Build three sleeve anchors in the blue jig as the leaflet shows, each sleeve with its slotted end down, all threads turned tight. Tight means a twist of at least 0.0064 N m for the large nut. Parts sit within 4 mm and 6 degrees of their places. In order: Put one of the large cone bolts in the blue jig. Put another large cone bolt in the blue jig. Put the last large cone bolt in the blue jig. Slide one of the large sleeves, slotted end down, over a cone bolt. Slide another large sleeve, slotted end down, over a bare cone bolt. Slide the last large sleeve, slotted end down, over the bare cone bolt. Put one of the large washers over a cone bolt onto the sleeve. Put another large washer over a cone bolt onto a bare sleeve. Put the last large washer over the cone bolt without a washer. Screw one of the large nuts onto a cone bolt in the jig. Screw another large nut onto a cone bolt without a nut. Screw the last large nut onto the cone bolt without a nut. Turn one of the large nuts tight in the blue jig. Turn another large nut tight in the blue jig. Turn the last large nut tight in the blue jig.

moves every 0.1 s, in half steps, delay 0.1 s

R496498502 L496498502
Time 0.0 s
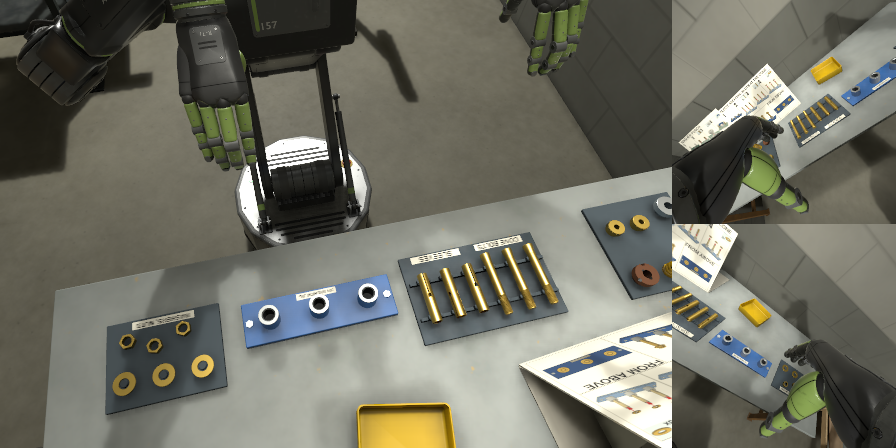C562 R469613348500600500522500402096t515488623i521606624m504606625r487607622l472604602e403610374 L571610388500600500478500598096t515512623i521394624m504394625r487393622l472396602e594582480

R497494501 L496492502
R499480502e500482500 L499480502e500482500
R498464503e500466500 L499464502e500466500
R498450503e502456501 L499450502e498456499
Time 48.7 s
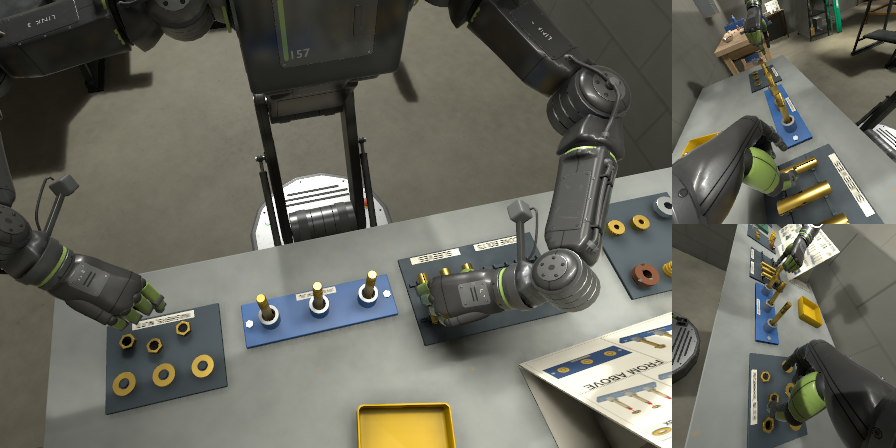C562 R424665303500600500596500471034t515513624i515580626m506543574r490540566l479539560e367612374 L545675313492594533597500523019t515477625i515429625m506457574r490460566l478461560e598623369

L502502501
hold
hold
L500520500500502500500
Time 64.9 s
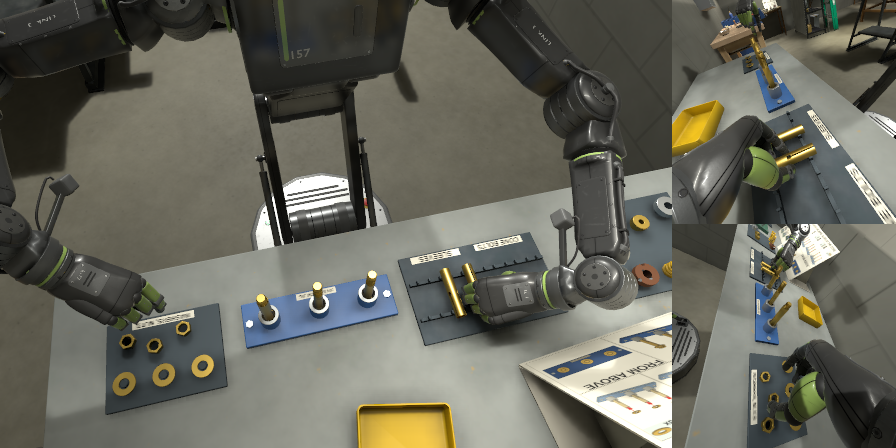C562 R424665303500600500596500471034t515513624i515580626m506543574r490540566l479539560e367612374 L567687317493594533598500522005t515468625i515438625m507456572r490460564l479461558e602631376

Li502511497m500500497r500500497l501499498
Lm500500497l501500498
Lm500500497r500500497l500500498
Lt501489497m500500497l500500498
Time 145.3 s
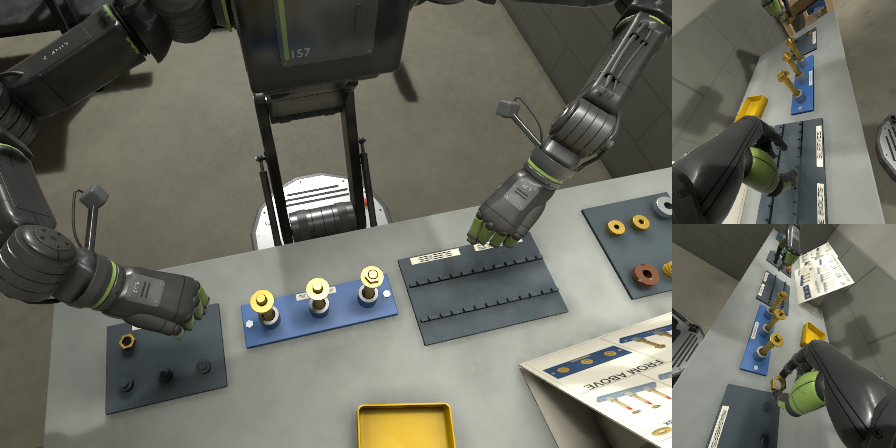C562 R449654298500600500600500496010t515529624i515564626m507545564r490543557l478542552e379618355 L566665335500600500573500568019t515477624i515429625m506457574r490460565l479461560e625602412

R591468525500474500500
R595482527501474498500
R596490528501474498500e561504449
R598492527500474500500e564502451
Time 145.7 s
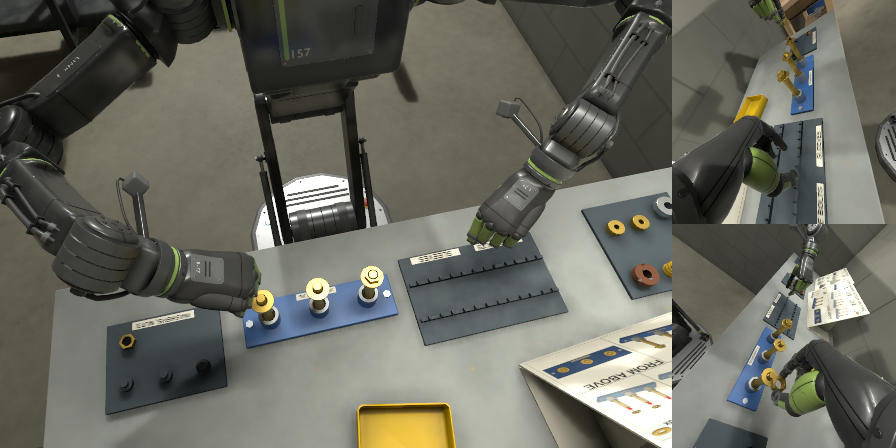C562 R468649303500600500599500516010t515529624i515564626m507545564r490543557l478542552e390620345 L566665335500600500573500568019t515477624i515429625m506457574r490460565l479461560e625602412

R600494526500474500500e574504451
R596498526500474500500e576506455
R578504521498478499500
R557516516499484497500
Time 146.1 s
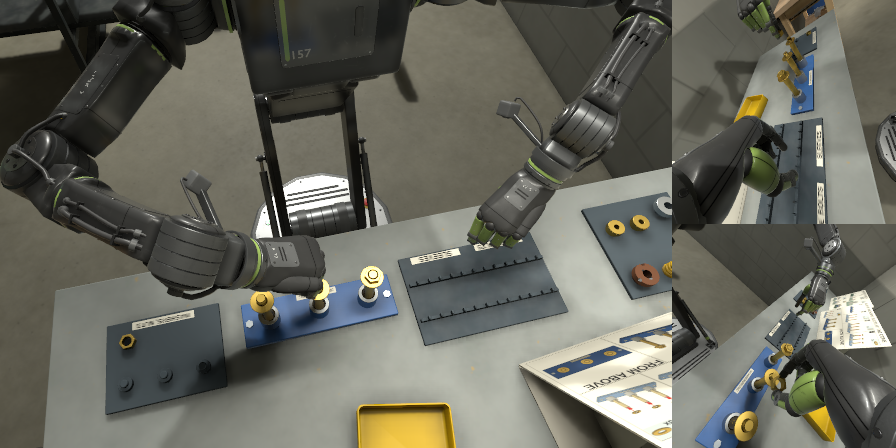C562 R489649308499600500594501535010t515529624i515564626m507545564r490543557l478542552e405620334 L566665335500600500573500568019t515477624i515429625m506457574r490460565l479461560e625602412

R528528509
R505536503500498500500
R496524502
hold
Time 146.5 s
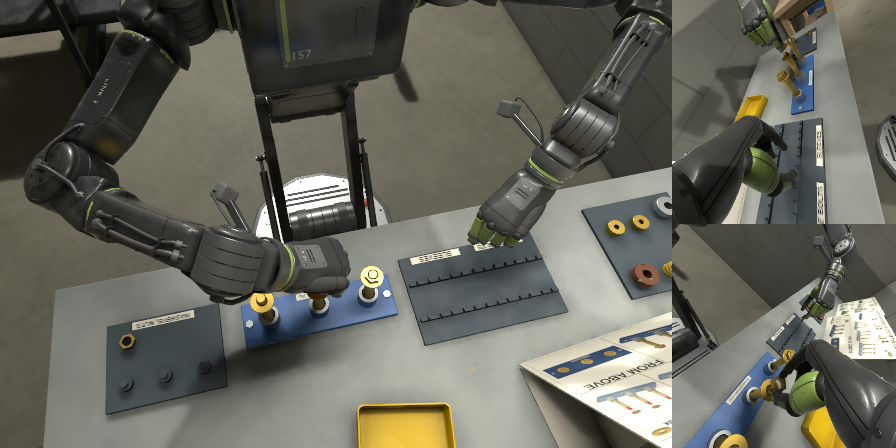C562 R495655309500600500592500539010t515529624i515564626m507545564r490543557l478542552e411624332 L566665335500600500573500568019t515477624i515429625m506457574r490460565l479461560e625603412

hold
R499498502
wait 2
R497498501
R494498501
hold
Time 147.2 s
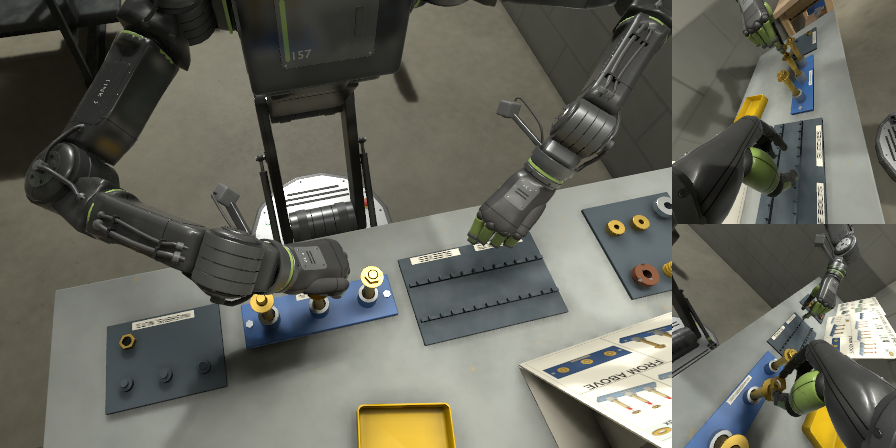C562 R495655309500600500592500539010t515529624i515564626m507545564r490543557l478542552e411624332 L566665335500600500573500568019t515477624i515429625m506457574r490460565l479461560e625603412

hold
R499498502
hold
R500502500
R499508497
R499510497
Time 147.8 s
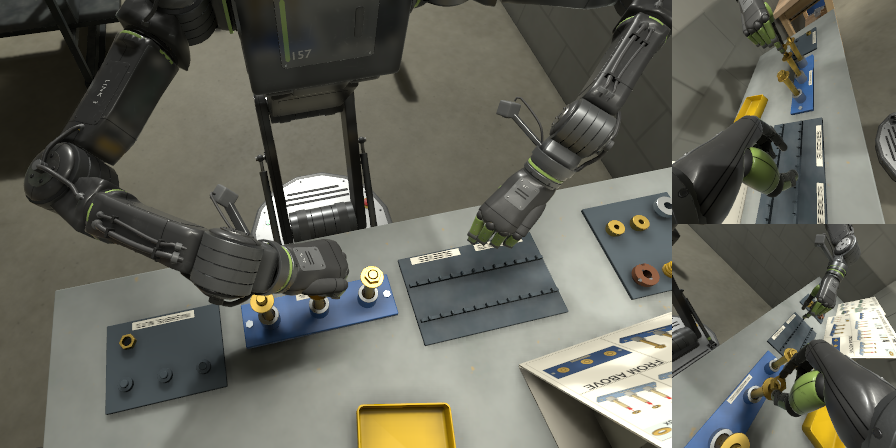C562 R495656309500600500592500539010t515529624i515564626m507545564r490543557l478542552e411625332 L566665335500600500573500568019t515477624i515429625m506457574r490460565l479461560e625603412

R500508500
R499504502
R499500502
R499500502
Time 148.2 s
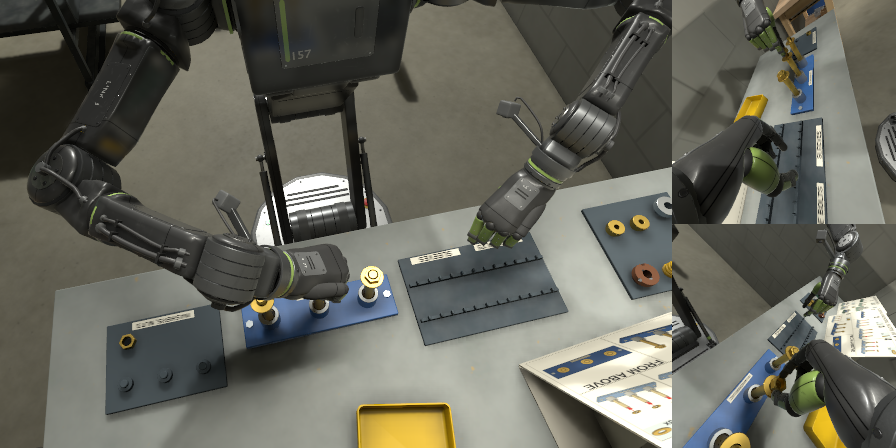C562 R495658308500600500592500539010t515529624i515563626m507545564r490543557l478542552e411625333 L566665335500600500573500568019t515477624i515429625m506457574r490460565l479461560e625603412

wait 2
R499502502
R499502502500508500500
R499504502500544500500t502508498i501492498
R496504502500582500500
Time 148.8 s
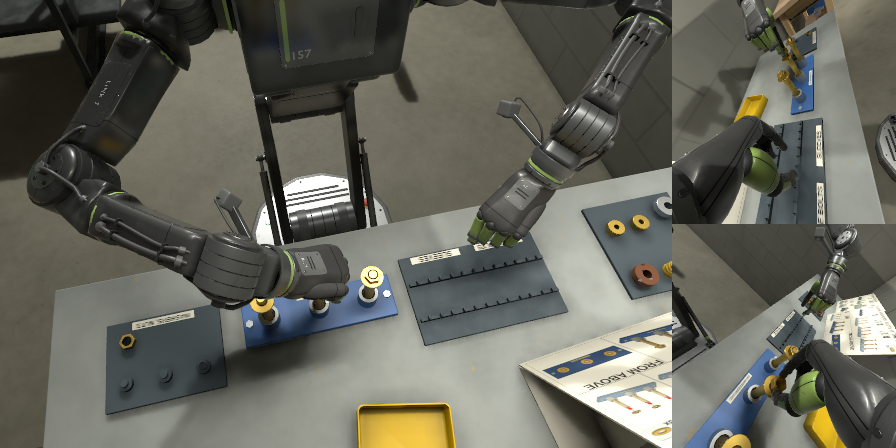C562 R495658308500600500594500533010t515529624i515563626m507545564r490543557l478542552e411626333 L566665335500600500573500568019t515477624i515429625m506457574r490460565l479461560e625603412

R495502504500596500500
R498502503500598500500e469506520
R499502502500600500500e494534516
R499502502498600499500e514538504
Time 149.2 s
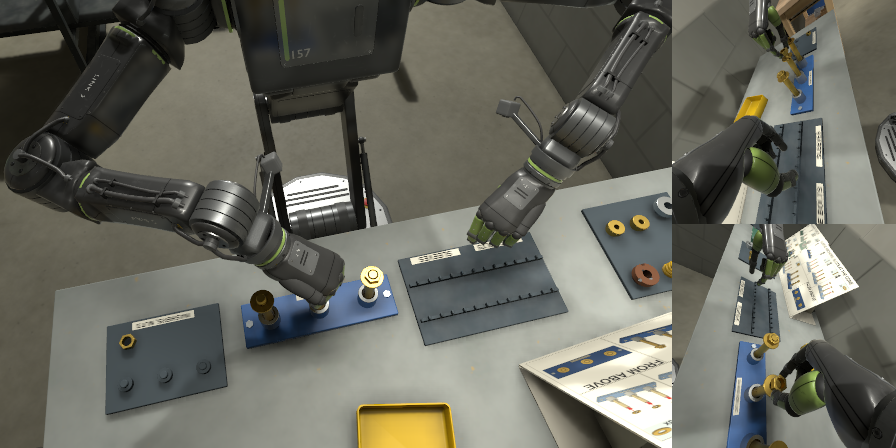C562 R495658308499600500594501465010t516529624i515563626m507545564r490543557l478542552e402626337 L566664336500600500573500568019t515477624i515429625m506457574r490460565l479461560e625602412

R501502503498604499500e533528491
R501500503500604500500e551514478
R501492503498576499500e546498478
R499484502498534499500e524490485
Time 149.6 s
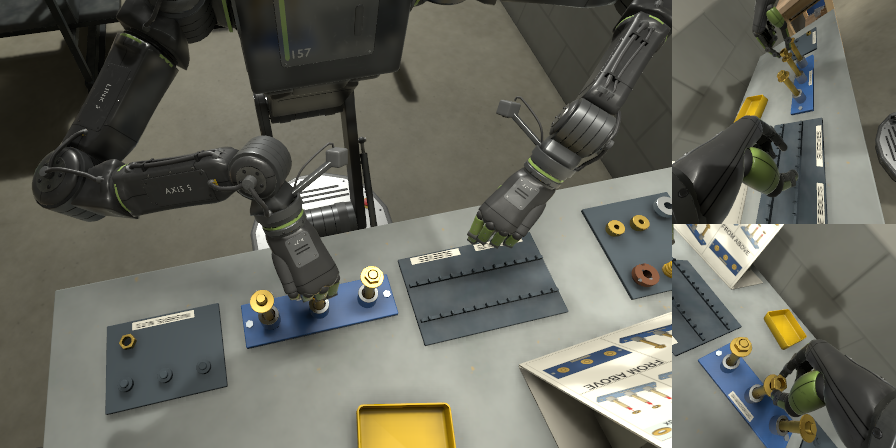C562 R495658309500600501547500411010t516529624i515563626m507545564r490543557l478542552e408631336 L566665335500600500573500568019t515477624i515429625m506457574r490460565l479461560e625602412

R497484501e508490491
Re505494496
hold
R499494502500500500500
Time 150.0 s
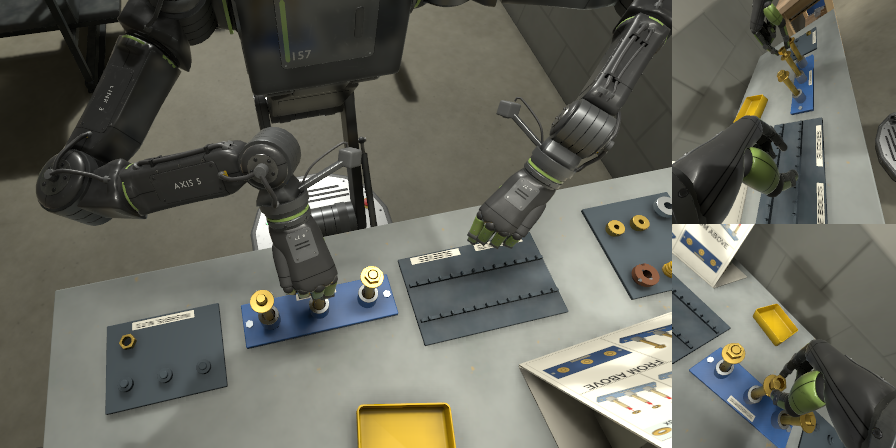C562 R495656308500600500539500408010t516529624i515564626m507545564r490543557l478542552e411630334 L566664335500600500573500568019t515477624i515429625m506457574r490460565l479461560e625603412

hold
R499496502
hold
R498498503
R498504503
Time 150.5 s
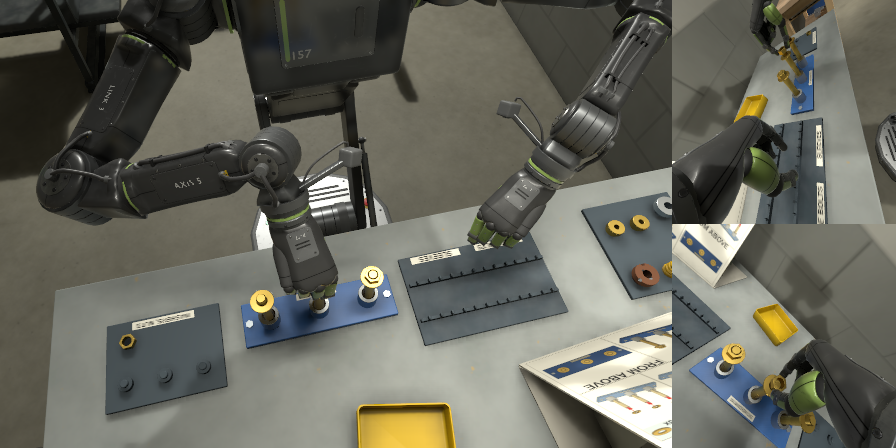C562 R495656308500600500539500408010t516529624i515564626m507545564r490543557l478542552e411630334 L566665335500600500573500568019t515477624i515429625m506457574r490460565l479461560e625603412

R499508502
Rt499508498
hold
hold
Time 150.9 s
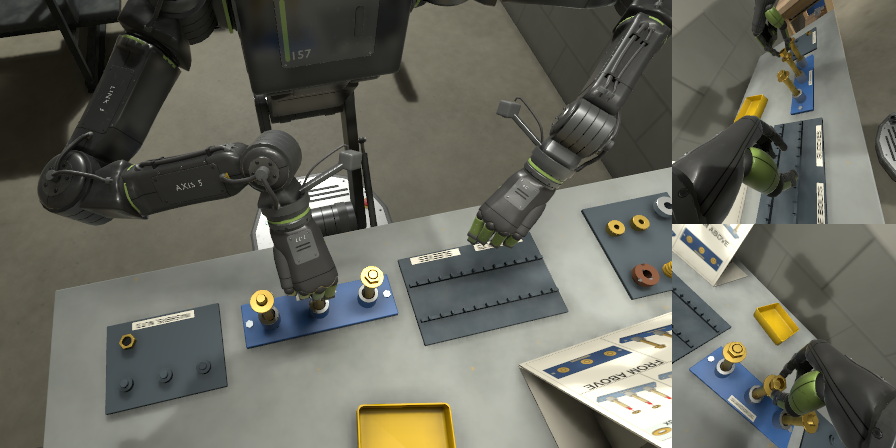C562 R495658308500600500539500408010t515529624i515564626m507545564r490543557l478542552e411631334 L566665335500600500573500568019t515477624i515429625m506457574r490460565l479461560e625603412

hold
R490496508t501507498i501493498
R483500515500498500500t500503499i500497499
R476502522500488500500t500499500i500501500
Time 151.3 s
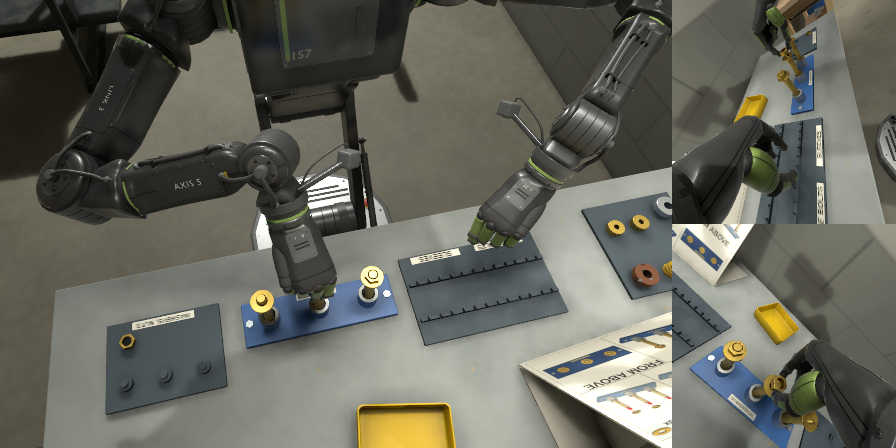C562 R494658309500600500540500408010t515529624i515564626m507545564r490543557l478542552e410631335 L566665335500600500573500568019t515477624i515429625m506457574r490460565l479461560e625603412

R473504525500474500500t500497500i500503500
R473506525500468500500t500495500i500503500
R473508525502466501500t500487500i501510499m500500502r500499502l500499502
R463506523502468501500t500477500i501520498m500499507r500500504l500498505
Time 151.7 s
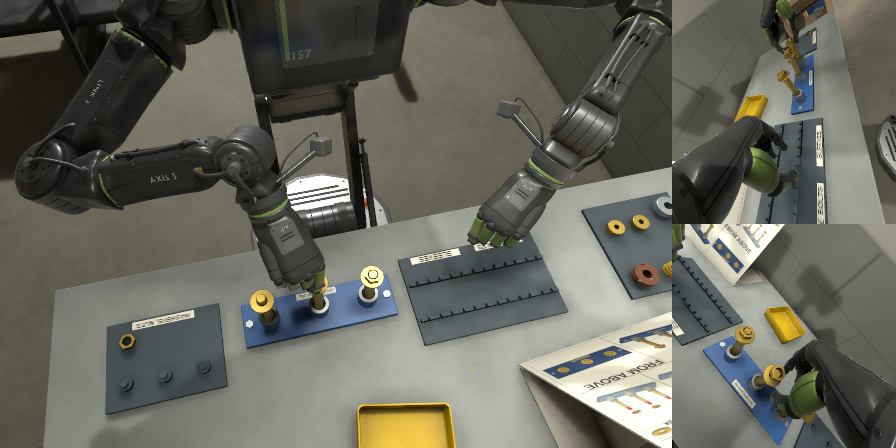C562 R489659313500600499555499417019t515525624i514574627m507545564r490543557l478542552e402630339 L566665335500600500573500568019t515477624i515429625m506457574r490460565l479461560e625603412

R453502524502470501500t500469500i502533496m499498508r500500504l500499504
R457500524500472500500t501474499i504532495m499499506r499500504l500500503
R471498522500472500500t501484498i502516497m500500503l500500502
R488498521501472498500t500494498i500500501m500500502
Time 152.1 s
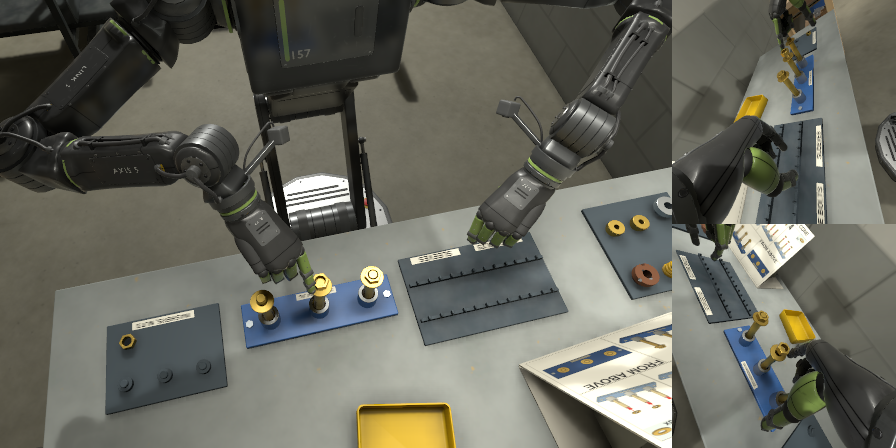C562 R481659318500600500572500431071t515492624i516611622m506543572r490542562l478540557e390628347 L566665336500600500573500568019t515477624i515429625m506457574r490460565l479461560e625603412

R505498518501472498500i499494502r500500502l500500501
R519500508500472500500i501495502m500500501l501500501
R528500495500472500500r500499501
R525500481500476500500i500502499r500499501
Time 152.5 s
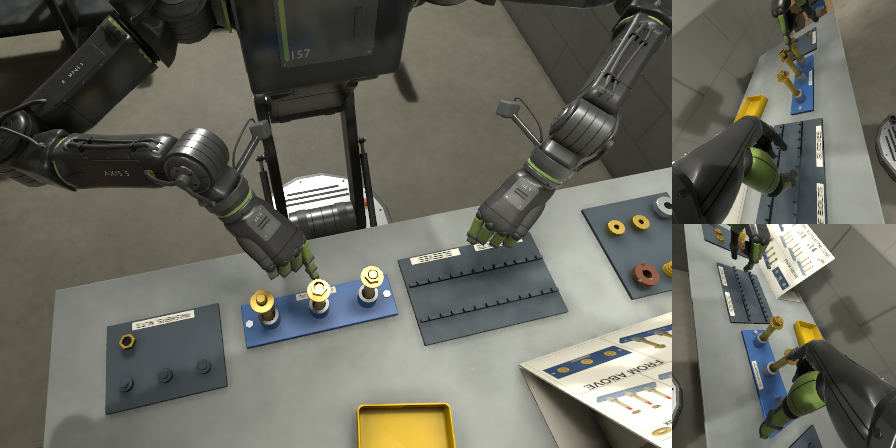C562 R482660320500600500585500447070t515488623i516603625m506543574r490542564l478540558e388627349 L566665335500600500573500568019t515477624i515429625m506457574r490460565l479461560e625603412

R514498468500480500500l500499501
R500498464r500499501
R488498468i499505498
R475498481500500500500i499506498
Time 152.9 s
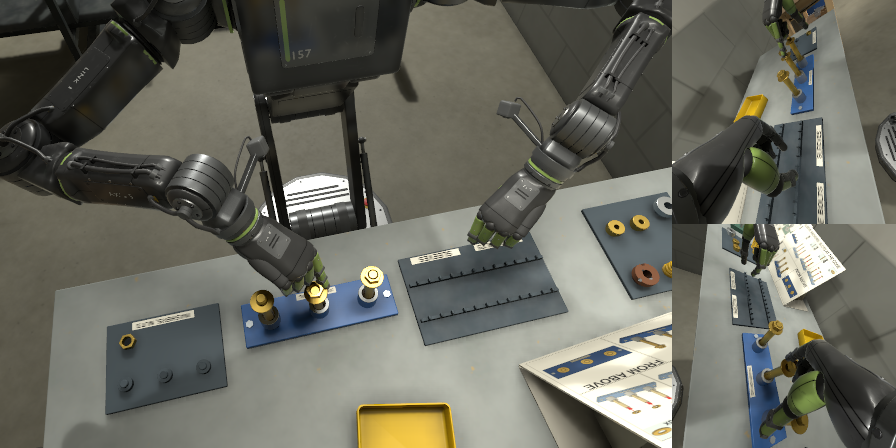C562 R485660314500600500591500458070t515488623i517602625m506543574r490540566l478539559e392627345 L566665335500600500573500568019t515477624i515429625m506457574r490460565l479461560e625603412

R462498492
R463500509i497501499e470484523
R469502528i498497501
R486500536i500498501
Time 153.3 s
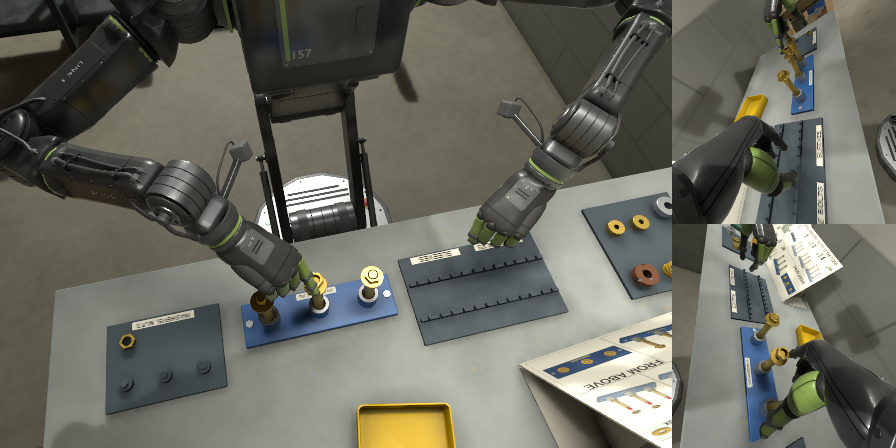C562 R479660313500600500591500458072t515488623i514607623m506543574r490540566l478539559e388625348 L566665335500600500573500568019t515477624i515429625m506457574r490460565l479461560e625602412

R504498537i501500500
R522498524
R533502512i501500500
R532500495
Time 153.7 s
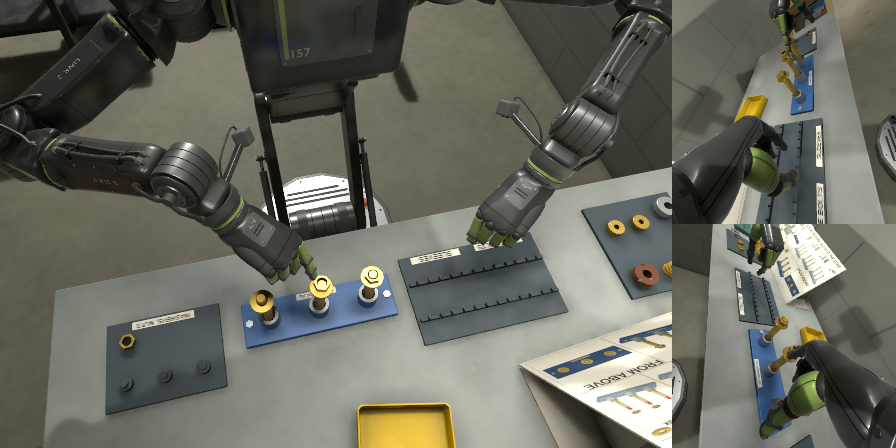C562 R481660319500600500591500458071t515488623i515605624m506543574r490540566l478539559e386625350 L566665336500600500573500568019t515477624i515429625m506457574r490460565l479461560e625602412

R523500480
R508498470
R494498469
R480498477
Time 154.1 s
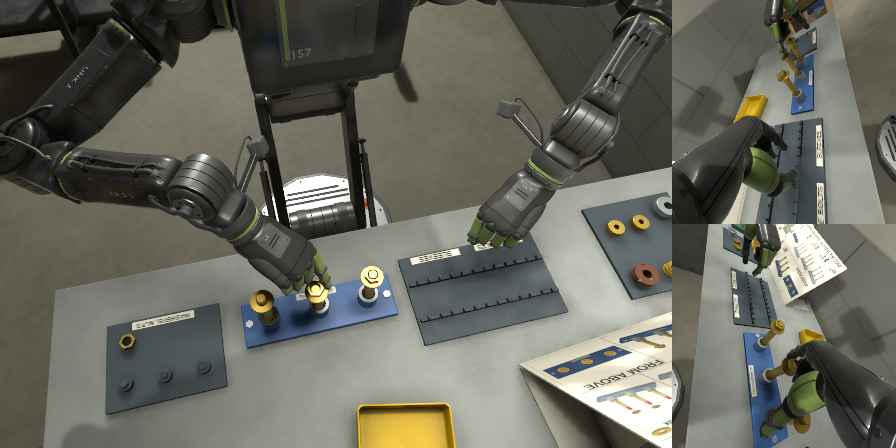C562 R485660314500600501591500458071t515488623i515606624m506543574r490540566l478539559e391627345 L566665335500600500573500568019t515477624i515429625m506457574r490460565l479461560e625602412

R467498488
R462500503
R467500521i500497501
R485500533
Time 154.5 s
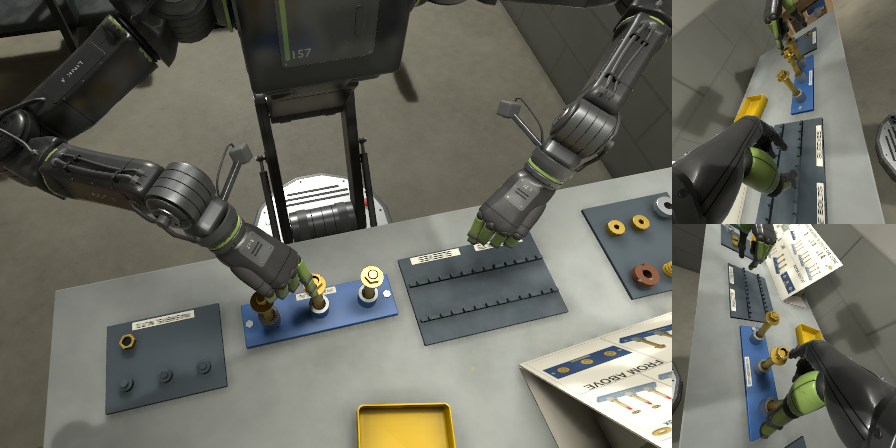C562 R479660312500600500591500458072t515488623i515607623m506543574r490540566l478539559e388626348 L566665335500600500573500568019t515477624i515429625m506457574r490460565l479461560e625602412

R503498536
R520498528
R529498517
R532498502i500501500
